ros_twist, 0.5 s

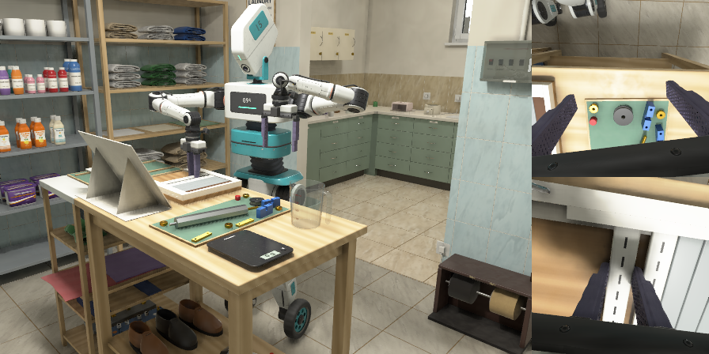R 380 -122 38, 0 0 -100, 19 98 0, 32. L 316 288 215, 0 0 -100, 0 100 0, 128. Base. Camera 1796 1251 572, -79 -55 -26, -57 82 1

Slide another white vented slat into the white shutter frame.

right_twist: {linear: {x: 0.000, y: 0.000, z: 0.002}, angular: {x: -0.01, y: 0.00, z: 0.00}}
right_gripper: {position: 0.047}
left_twist: {linear: {x: 0.000, y: 0.000, z: 0.000}, angular: {x: 0.00, y: 0.00, z: 0.00}}
left_gripper: {position: 0.128}
cmd_vel: {linear: {x: 0.000, y: 0.000}, angular: {z: 0.000}}
